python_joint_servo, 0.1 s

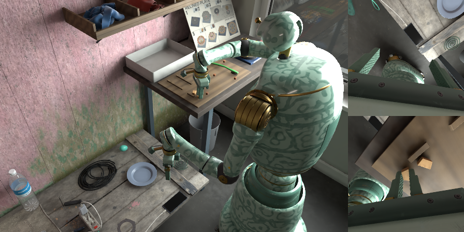R joints 87 17 -80 98 117 -121 69, 479 -34 847, -1 -1 -100, 78 -62 0, 15. L joints 14 6 4 103 54 -131 73, 422 292 630, 0 0 -100, 47 -88 0, 110. Torso joints 229. Base. Camera -139 991 1746, 46 -60 -66, -80 -61 0
right.servo_j([1.514, 0.303, -1.391, 1.712, 2.049, -2.113, 1.198])
right.gripper.move(0.015)
left.servo_j([0.247, 0.104, 0.067, 1.789, 0.940, -2.291, 1.279])
left.gripper.move(0.110)
torso.move(0.229)
base.move(0.000, 0.000, 0.000)

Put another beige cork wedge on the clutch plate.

right.servo_j([1.521, 0.304, -1.390, 1.712, 2.057, -2.115, 1.199])
right.gripper.move(0.009)
